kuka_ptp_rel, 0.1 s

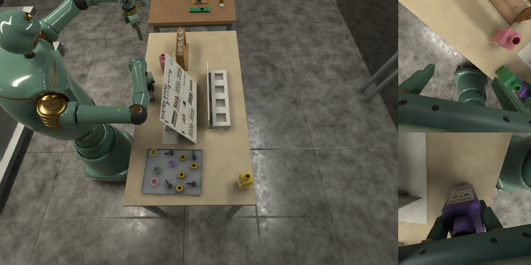R joints 81 24 -83 100 -143 113 -48, 461 -74 74, 0 1 -100, -100 9 0, 51. L joints 105 35 -83 82 138 -126 92, 555 210 246, 0 0 -100, 0 -100 0, 110. Torso joints 304. Base. Camera 391 -925 1071, 19 41 -89, 88 -47 -3

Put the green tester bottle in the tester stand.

R: PTP_REL {A1 0.30, A2 0.07, A3 0.86, A4 0.53, A5 -0.33, A6 1.48, A7 -0.55}
R: GRIP(44.6)
L: PTP_REL {A1 0.03, A2 0.03, A3 -0.01, A4 0.07, A5 0.03, A6 0.00, A7 0.05}
